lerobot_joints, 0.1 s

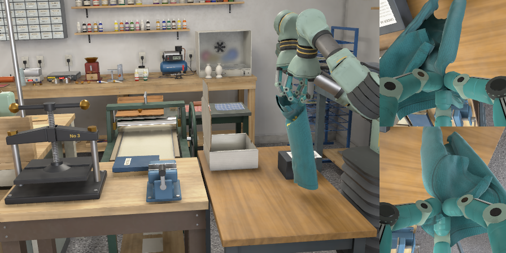R joints 120 21 -71 83 -111 136 129, 437 -50 341, 1 24 -97, 25 94 24, 2, tips 0 -10 143, 8 4 142, -7 3 142. L joints 118 20 -67 82 -115 140 128, 437 45 343, 2 -24 -97, -26 94 -24, 2, tips 0 10 143, 7 -4 142, -9 -4 143. Torso joints 266. Base. Camera 853 1266 622, -6 -96 -27, -100 7 -3
{"right_j1.pos": 119.6, "right_j2.pos": 21.3, "right_j3.pos": -70.5, "right_j4.pos": 83.1, "right_j5.pos": -110.5, "right_j6.pos": 136.2, "right_j7.pos": 129.2, "right_grip.pos": 1, "right_thumb_x.pos": 0.0, "right_thumb_y.pos": -10.2, "right_thumb_z.pos": 143.2, "right_index_x.pos": 7.8, "right_index_y.pos": 3.9, "right_index_z.pos": 142.1, "right_middle_x.pos": -6.7, "right_middle_y.pos": 3.1, "right_middle_z.pos": 141.8, "left_j1.pos": 118.2, "left_j2.pos": 20.0, "left_j3.pos": -67.4, "left_j4.pos": 82.5, "left_j5.pos": -115.0, "left_j6.pos": 139.8, "left_j7.pos": 128.0, "left_grip.pos": 2, "left_thumb_x.pos": 0.0, "left_thumb_y.pos": 9.7, "left_thumb_z.pos": 143.3, "left_index_x.pos": 7.0, "left_index_y.pos": -4.1, "left_index_z.pos": 141.9, "left_middle_x.pos": -8.5, "left_middle_y.pos": -4.0, "left_middle_z.pos": 142.9, "t1.pos": 266.3, "forward.pos": 0.0, "left.pos": 0.0, "turn_left.pos": 0.0}

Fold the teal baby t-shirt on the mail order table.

{"right_j1.pos": 119.0, "right_j2.pos": 21.3, "right_j3.pos": -70.8, "right_j4.pos": 83.0, "right_j5.pos": -111.9, "right_j6.pos": 135.0, "right_j7.pos": 128.6, "right_grip.pos": 12, "right_thumb_x.pos": 0.0, "right_thumb_y.pos": 9.6, "right_thumb_z.pos": 130.8, "right_index_x.pos": -17.1, "right_index_y.pos": -9.2, "right_index_z.pos": 121.9, "right_middle_x.pos": 17.2, "right_middle_y.pos": -9.9, "right_middle_z.pos": 122.4, "left_j1.pos": 117.3, "left_j2.pos": 20.2, "left_j3.pos": -67.7, "left_j4.pos": 82.7, "left_j5.pos": -116.1, "left_j6.pos": 138.1, "left_j7.pos": 127.8, "left_grip.pos": 12, "left_thumb_x.pos": 0.0, "left_thumb_y.pos": -10.3, "left_thumb_z.pos": 130.1, "left_index_x.pos": -17.0, "left_index_y.pos": 9.9, "left_index_z.pos": 121.6, "left_middle_x.pos": 18.4, "left_middle_y.pos": 9.9, "left_middle_z.pos": 120.9, "t1.pos": 266.2, "forward.pos": 0.0, "left.pos": 0.0, "turn_left.pos": 0.0}
